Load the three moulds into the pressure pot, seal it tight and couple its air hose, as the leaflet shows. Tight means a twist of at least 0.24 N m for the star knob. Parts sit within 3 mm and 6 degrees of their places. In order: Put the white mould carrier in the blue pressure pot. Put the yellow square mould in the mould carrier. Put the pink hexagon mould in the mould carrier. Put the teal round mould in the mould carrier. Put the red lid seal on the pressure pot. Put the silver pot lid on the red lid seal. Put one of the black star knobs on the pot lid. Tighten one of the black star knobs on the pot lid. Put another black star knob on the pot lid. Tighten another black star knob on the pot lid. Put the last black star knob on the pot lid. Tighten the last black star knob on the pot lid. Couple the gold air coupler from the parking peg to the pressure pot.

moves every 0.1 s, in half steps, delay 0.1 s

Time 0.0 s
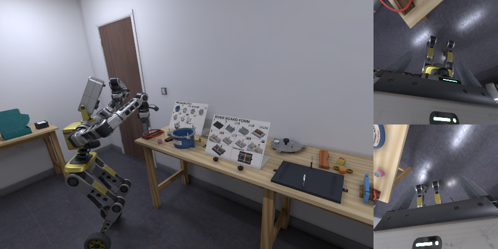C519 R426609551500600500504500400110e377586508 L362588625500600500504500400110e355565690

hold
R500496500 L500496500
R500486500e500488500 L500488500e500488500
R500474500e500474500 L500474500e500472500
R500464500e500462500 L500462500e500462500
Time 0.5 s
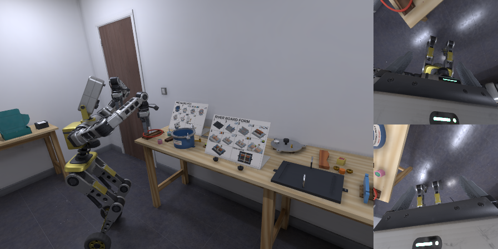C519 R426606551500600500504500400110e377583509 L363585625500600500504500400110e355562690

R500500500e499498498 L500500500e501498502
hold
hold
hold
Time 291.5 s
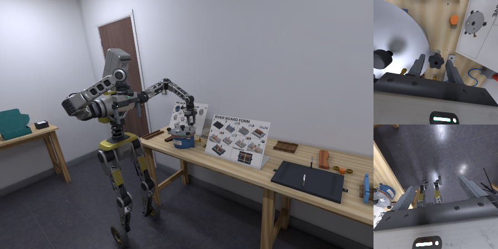C519 R422569481500600500435500424110e358545483 L501640648500600500562500579052e452554690

L500500500500406500500
L500500500500408500500
L500500500500408500500e499504503
L499500498500406500500
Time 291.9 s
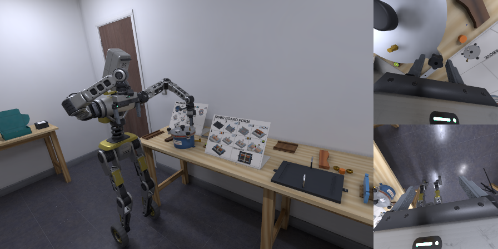C519 R422568481500600500435500424110e358545483 L501640648500600500496500600052e452554690

L500500500500406500500
L500500500500406500500
L500500500500406500500
L500500500500408500500
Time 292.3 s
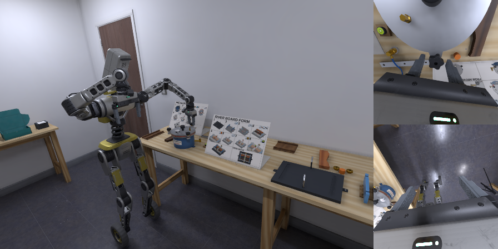C519 R422569481500600500435500424110e358545483 L501640648500600500432500573052e452553690

L500500500500408500500
L500500500500406500500
L500500500500410500500
L500500500500424500500
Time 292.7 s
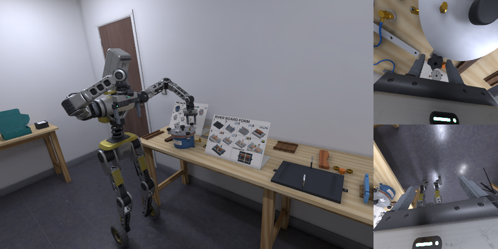C519 R422569481500600500435500424110e358545483 L501640648500600500401500512052e452553690

L500500500500440500500
L500500500500466500500
hold
hold
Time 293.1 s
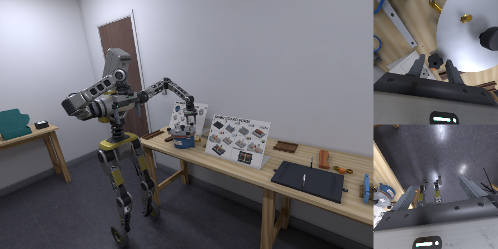C519 R422569481500600500435500424110e358545483 L501640647500600500401500484052e452552689

L501502502500500500493
L503502501500500500460
L501502502500500500460
L500500500500500500490
